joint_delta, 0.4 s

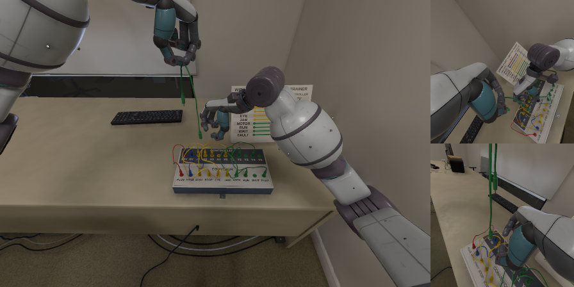R joints 73 28 -35 117 61 -86 32, 654 20 246, -20 31 -93, 83 56 0, 12, tips 24 35 134, 26 82 136, 9 54 93. L joints 108 39 -44 117 77 -99 33, 645 81 487, -1 0 -100, -82 58 1, 0, tips 24 -49 134, 28 -65 136, 9 -56 78. Torso joints 414. Base. Head 0 45. Camera 226 0 628, 71 0 -71, 0 -100 0

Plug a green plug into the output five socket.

R500500500501499500501501t500500499i500500500m500500500 L500500500501500500500500t501495497i501505497m500500500 B492502500
